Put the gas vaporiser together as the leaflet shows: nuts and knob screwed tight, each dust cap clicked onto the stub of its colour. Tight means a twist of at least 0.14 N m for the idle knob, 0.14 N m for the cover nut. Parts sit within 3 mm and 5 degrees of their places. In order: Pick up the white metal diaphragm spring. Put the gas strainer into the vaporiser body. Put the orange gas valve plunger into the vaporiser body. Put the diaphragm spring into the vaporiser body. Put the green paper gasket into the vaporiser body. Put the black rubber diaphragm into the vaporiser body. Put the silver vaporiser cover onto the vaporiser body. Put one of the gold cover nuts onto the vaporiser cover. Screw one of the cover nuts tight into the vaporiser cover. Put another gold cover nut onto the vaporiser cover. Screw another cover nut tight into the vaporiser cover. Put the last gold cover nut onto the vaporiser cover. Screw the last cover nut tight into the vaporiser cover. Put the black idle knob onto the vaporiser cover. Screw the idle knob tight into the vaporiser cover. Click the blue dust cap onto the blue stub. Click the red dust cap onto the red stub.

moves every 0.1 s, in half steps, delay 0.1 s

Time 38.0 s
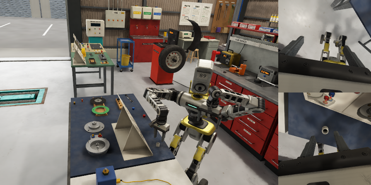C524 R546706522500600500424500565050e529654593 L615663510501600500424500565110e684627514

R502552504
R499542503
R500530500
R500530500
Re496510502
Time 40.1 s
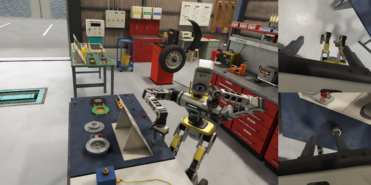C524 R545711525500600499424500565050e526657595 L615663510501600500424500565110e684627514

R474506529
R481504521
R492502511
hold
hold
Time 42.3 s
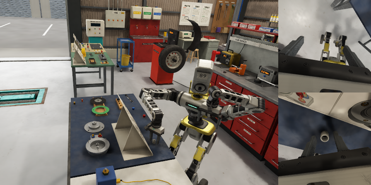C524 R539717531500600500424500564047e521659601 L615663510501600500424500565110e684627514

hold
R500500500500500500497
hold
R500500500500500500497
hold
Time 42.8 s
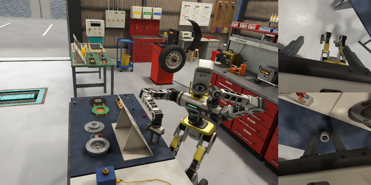C524 R539717531500600500424500564038e521659601 L615663510501600500424500565110e684627514

R500500500500500500497
hold
R500500500500500500497
hold
R500500500500500500497
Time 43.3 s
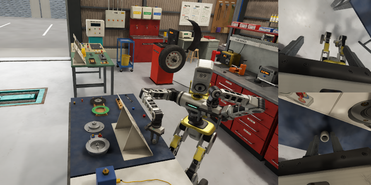C524 R539717531500600500424500564032e521659601 L615663510501600500424500565110e684627514

hold
R500500500500500500497
hold
R500500500500500500497
hold
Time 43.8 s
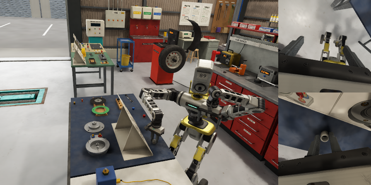C524 R539717531500600500424500564023e521659601 L615663510501600500424500565110e684627514

R500500500500500500497
hold
R500500500500500500497
hold
hold
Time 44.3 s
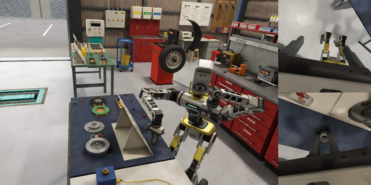C524 R539717531500600500424500564020e521659601 L615663510501600500424500565110e684627514

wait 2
R500482500
R499462503
R498444510
R496436524
R496438540
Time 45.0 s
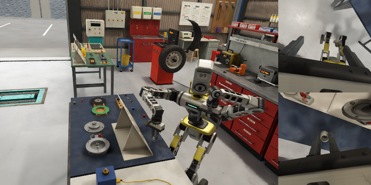C524 R539709533500600500424500564020e521656602 L615663510501600500424500565110e684627514

R494446555
R493454566
R496458572e480478564
R497460573e484478566
R495458574
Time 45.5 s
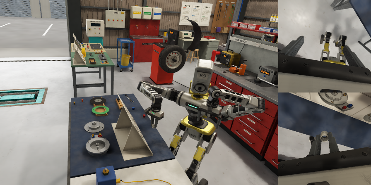C524 R538695549500600499424501564020e517649616 L615663510501600500424500565110e684627514

R495458574
R495458574
R493460575
R491460572
R494466559
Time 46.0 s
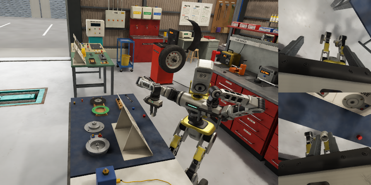C524 R536684569500600499424500565020e514647634 L615663510501600500424500565110e684627514

R496474542
R497486521
hold
hold
hold
R500496500e503490501 L500496500
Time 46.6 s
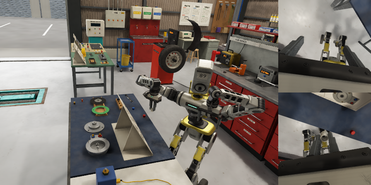C524 R535679577500600500424500564020e513646642 L615663510501600500424500565110e684627514

R500486500e503480501 L500486500e500486500
R500472500e500470500 L500472500e500472500
R500460500e500460500 L500458500e500460500
R500450500e501454497 L500448500e499454503
R500450500e501454497 L500450500e499454503
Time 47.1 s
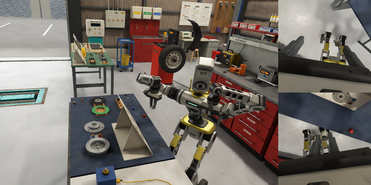C524 R535674577500600500424500564020e514640642 L615657510500600500424500565110e684621515

R500452500e501456497 L500454500e498456501
R500456500e500456500 L500458500e500458500
R500458500e500456500 L500458500e500458500
R500458500e500458500 L500458500e500458500
R500458500e500458500 L500458500e500458500
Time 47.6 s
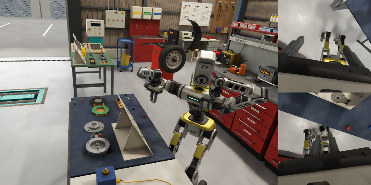C524 R535661577500600500424500564020e514628642 L615644510501600500424501565110e684609515

R500460500e500458500 L500460500e500458500
R500462500e500458500 L500460500e502458499
R500468500e498462501 L500468500e503462496
R500480500e498474501 L500480500e503474496
L500494500
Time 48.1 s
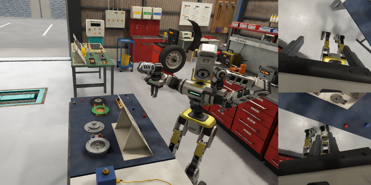C524 R535650577500600500424500564020e514617642 L615633510500600500424500565110e684598515

hold
hold
hold
hold
B500500499
B500500496
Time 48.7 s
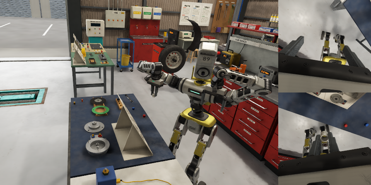C524 R535649577500600500424500564020e514616642 L615633510501600500424500565110e684597514

B500500490
B500500485
B500500480
B500500475
B500500469
